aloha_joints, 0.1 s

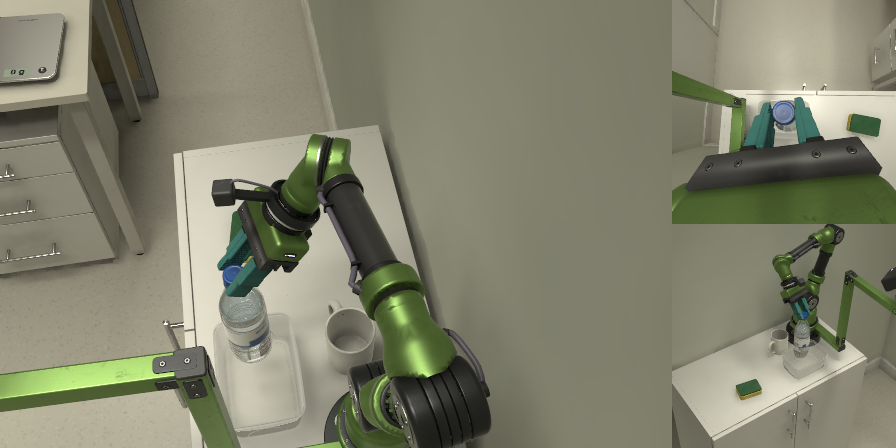R joints -5 -29 6 128 8 101 52, 155 172 1108, -11 59 -80, 98 19 0, 31. Camera -350 119 1939, 56 -9 -82, -17 -99 -1
[-0.085, -0.514, 0.097, 2.226, 0.148, 1.768, 0.915, 0.32]

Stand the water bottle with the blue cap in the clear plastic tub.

[-0.084, -0.514, 0.096, 2.225, 0.149, 1.769, 0.916, 0.17]
